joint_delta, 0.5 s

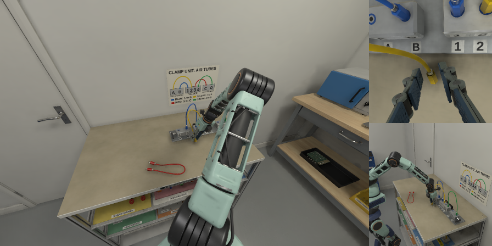R joints 72 49 25 92 3 39 -48, 435 -394 907, 31 16 -94, -13 -97 -20, 32. Torso joints 405. Base. Head -40 39. Camera -14 80 1553, 60 -50 -63, -64 -77 0

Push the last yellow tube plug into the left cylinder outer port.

R499501500500500498500468 B500500500
